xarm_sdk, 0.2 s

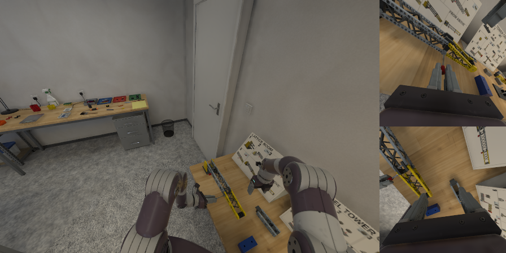R 537 -154 195, 0 -1 -100, 50 -87 1, 76. L 462 63 56, 57 -76 -31, -64 -64 42, 13. Base. Camera 24 37 917, 75 34 -57, 41 -91 0
right.set_servo_cartesian([536.7, -154.2, 195.4, 179.4, 0.0, 29.8])
right.set_gripper_position(691)
left.set_servo_cartesian([462.2, 62.8, 56.2, 126.4, -58.8, 4.4])
left.set_gripper_position(115)
base.move(0.0, 0.0, 0.0)

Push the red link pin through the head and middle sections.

right.set_servo_cartesian([536.6, -154.3, 195.4, 179.4, 0.0, 29.8])
left.set_servo_cartesian([466.9, 59.3, 56.3, 126.4, -58.7, 4.5])
left.set_gripper_position(0)
